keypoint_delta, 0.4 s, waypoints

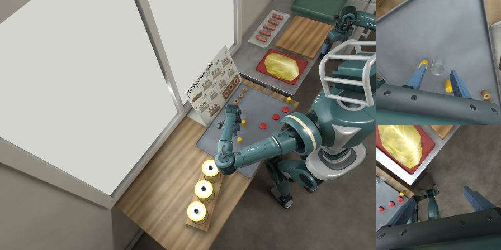R 617 1115 1030, 0 100 0, 94 0 34, 110. L 44 1302 668, 0 100 0, -26 0 97, 56. Base. Camera 1400, -14 87 48, 99 16 0

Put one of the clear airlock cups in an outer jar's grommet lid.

R500500500 L500528500500500500500500500
